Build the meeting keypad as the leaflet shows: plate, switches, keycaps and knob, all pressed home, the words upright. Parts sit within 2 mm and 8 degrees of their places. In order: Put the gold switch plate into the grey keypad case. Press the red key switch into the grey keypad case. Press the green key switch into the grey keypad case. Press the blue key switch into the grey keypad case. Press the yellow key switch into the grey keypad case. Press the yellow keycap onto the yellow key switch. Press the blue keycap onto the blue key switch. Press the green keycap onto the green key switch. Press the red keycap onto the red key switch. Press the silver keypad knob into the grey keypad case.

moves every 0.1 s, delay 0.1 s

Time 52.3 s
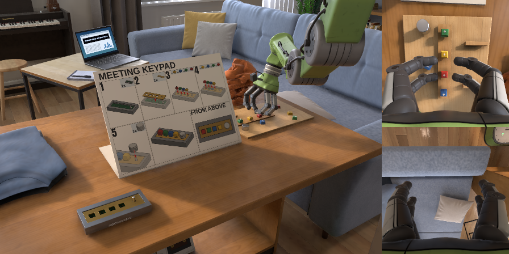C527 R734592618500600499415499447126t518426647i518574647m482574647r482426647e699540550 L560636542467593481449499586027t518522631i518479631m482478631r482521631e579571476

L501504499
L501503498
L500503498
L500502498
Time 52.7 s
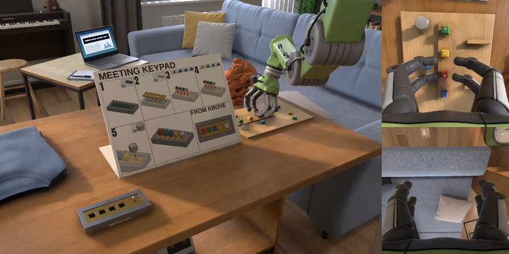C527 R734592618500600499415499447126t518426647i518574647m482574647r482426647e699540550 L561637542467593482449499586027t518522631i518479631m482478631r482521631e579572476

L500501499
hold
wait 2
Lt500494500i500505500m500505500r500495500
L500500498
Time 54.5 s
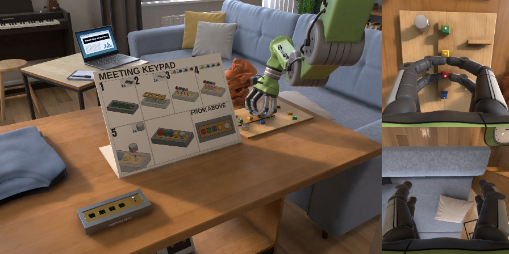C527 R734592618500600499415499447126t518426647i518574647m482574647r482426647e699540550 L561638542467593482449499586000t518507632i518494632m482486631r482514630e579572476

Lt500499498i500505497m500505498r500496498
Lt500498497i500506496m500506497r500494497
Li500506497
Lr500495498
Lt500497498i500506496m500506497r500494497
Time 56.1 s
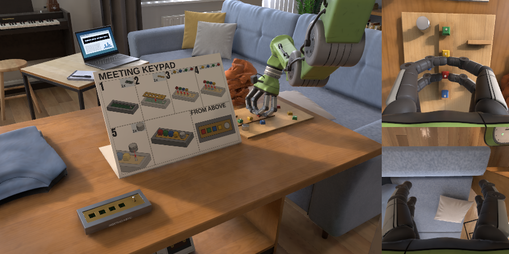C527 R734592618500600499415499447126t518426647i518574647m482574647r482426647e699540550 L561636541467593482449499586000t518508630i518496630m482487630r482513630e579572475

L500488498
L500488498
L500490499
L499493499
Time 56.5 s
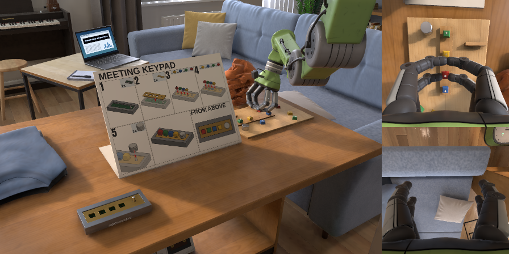C527 R734592618500600499415499447126t518426647i518574647m482574647r482426647e699540550 L561631541467593482449499586000t518508630i518496630m482487630r482513630e579571475

hold
hold
hold
L503494489
L505489479
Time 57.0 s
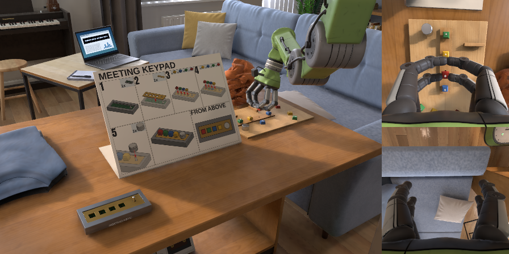C527 R734592618500600499415499447126t518426647i518574647m482574647r482426647e699540550 L561630541467593482449499586000t518508630i518496630m482487630r482513630e579571474

L507486468
L506484462
L500488459499500500500
L491493458
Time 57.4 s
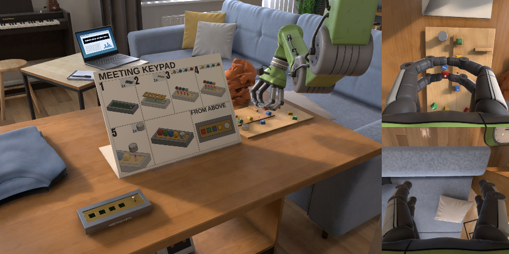C527 R734592618500600499415499447126t518426647i518574647m482574647r482426647e699540550 L564624528467593483449498586000t518508630i518496630m482487630r482513630e580573460

L484496455
L480497453
L477498453
L474499455499500500500
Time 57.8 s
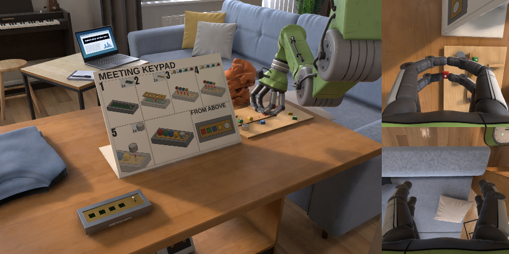C527 R734592618500600499415499447126t518426647i518574647m482574647r482426647e699540550 L558623509468593483449498586000t518508630i518496630m482487630r482513630e578575441

L468499459
L462499463
L458500466
L456501469
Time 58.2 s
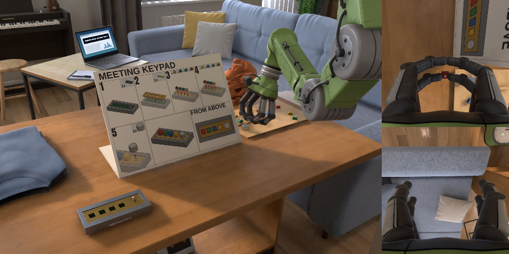C527 R734592618500600499415499447126t518426647i518574647m482574647r482426647e699540550 L544622493468593483449499586000t518508630i518496630m482487630r482513630e578576428

L455501470
L454500470
L455500469499501501500
L457502468
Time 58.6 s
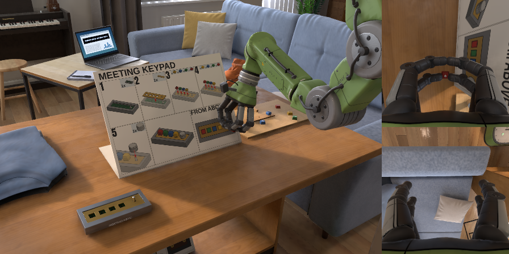C527 R734592618500600499415499447126t518426647i518574647m482574647r482426647e699540550 L526622481469593482449499586000t518508630i518496630m482487630r482513630e580577425

L459502467
L460500467
L460499467500500500500
L458499466
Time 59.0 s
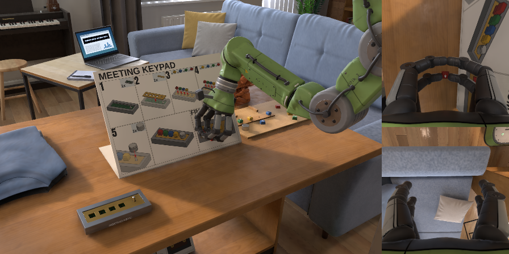C527 R734592618500600499415499447126t518426647i518574647m482574647r482426647e699540550 L509623467469593482450500587000t518508630i518496630m482487630r482513630e581578426

L458499467
L460499467
L461498466
L461498464
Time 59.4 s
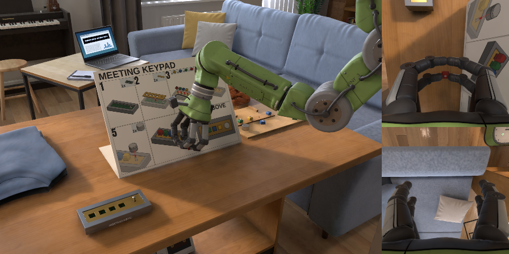C527 R734592618500600499415499447126t518426647i518574647m482574647r482426647e699540550 L492623454469594482450500587000t518508630i518496630m482487630r482513630e577578429

L460499463
L460500462
L459502461
L458502462499501501500
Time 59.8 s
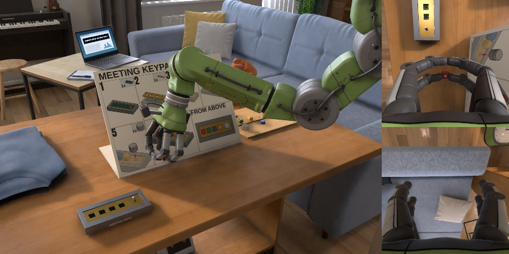C527 R734592618500600499415499447126t518426647i518574647m482574647r482426647e699540550 L476622439469594482450500587000t518508630i518496630m482487630r482513630e567578431

L458502463
L458502464
L461502465
L464503466
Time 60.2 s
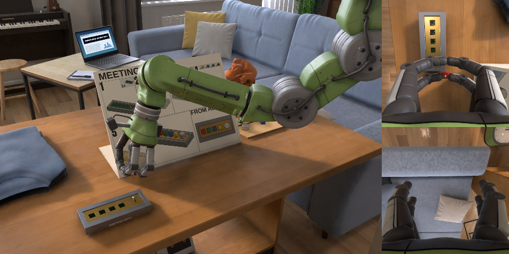C527 R734592618500600499415499447126t518426647i518574647m482574647r482426647e699540550 L459624424469593482451501587000t518508630i518496630m482487630r482513630e552576430

L468504465
L470505465
L474511469
L480517475
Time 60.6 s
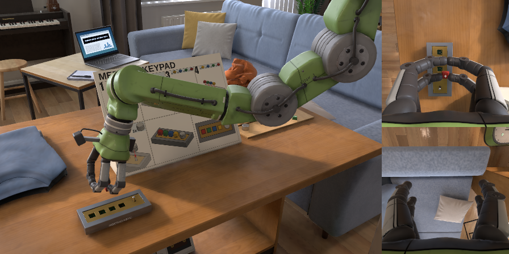C527 R734592618500600499415499447126t518426647i518574647m482574647r482426647e699540550 L446626410469593482451500587000t518508630i518496630m482487630r482513630e541573426

L487518482
L492515488
L496509494
L499503497
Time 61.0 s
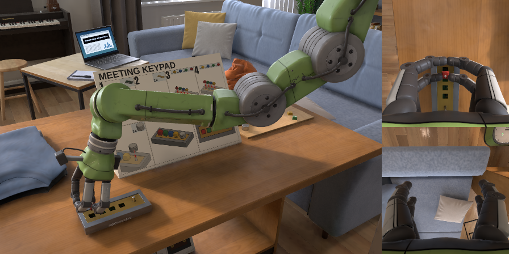C527 R734592617500600499415500447126t518426647i518574647m482574647r482426647e699540550 L442633404469593482451501587000t518508630i518496630m482487630r482513630e537573424

hold
hold
hold
L499502499
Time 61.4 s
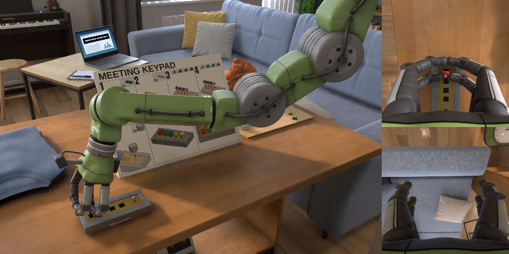C527 R734592618500600499415499447126t518426647i518574647m482574647r482426647e699540550 L441633403468593482451500587000t518508630i518496630m482487630r482513630e537573424

L498504499
L499505498501500499500
L499505498
L500505499
